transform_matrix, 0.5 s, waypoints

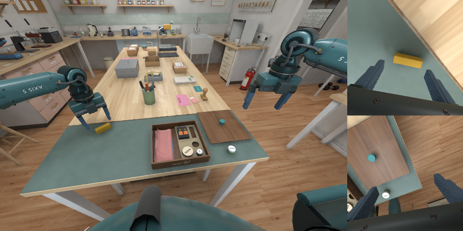R 425 -401 165, 0 -1 -100, -19 -98 1, 110. L 548 258 64, -1 0 -100, 57 -82 0, 80. Base. Camera 113 -13 437, 75 -12 -66, -16 -99 0
right matrix: 0.983 -0.186 -0.003 0.425 -0.186 -0.983 -0.006 -0.401 -0.001 0.007 -1.000 0.165; gripper: 0.110
left matrix: 0.824 0.567 -0.010 0.548 0.567 -0.824 -0.002 0.258 -0.009 -0.004 -1.000 0.064; gripper: 0.080
base: 0.000 0.000 0.000

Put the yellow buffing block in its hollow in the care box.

right matrix: 0.983 -0.186 -0.003 0.425 -0.186 -0.983 -0.006 -0.401 -0.002 0.007 -1.000 0.165
left matrix: 0.823 0.567 -0.009 0.555 0.567 -0.824 -0.001 0.256 -0.008 -0.004 -1.000 0.026
